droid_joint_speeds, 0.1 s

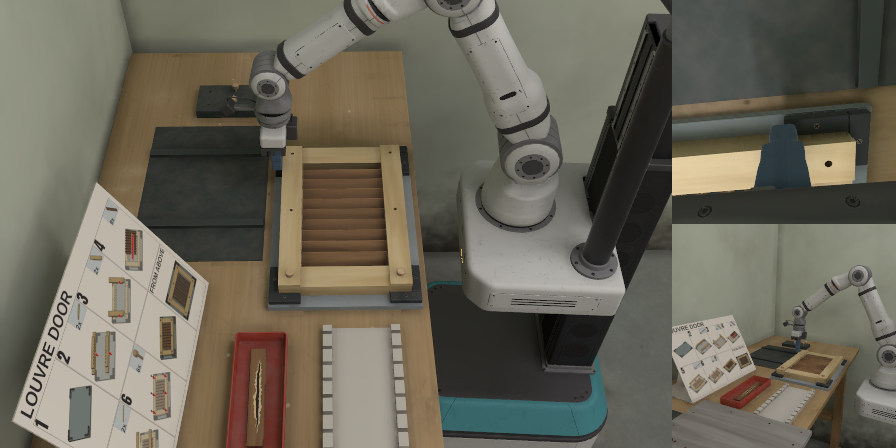R joints 1 22 108 0 50 -4, 553 -7 41, 0 0 -100, 5 -100 0, 0. Torso joints 380. Base. Camera 374 1135 1175, 3 -66 -75, -100 -5 0

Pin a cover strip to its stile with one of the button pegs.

[0.00, -0.02, 0.04, 0.00, -0.02, 0.00, 0.97, 0.000, 0.000, 0.000, 0.00]
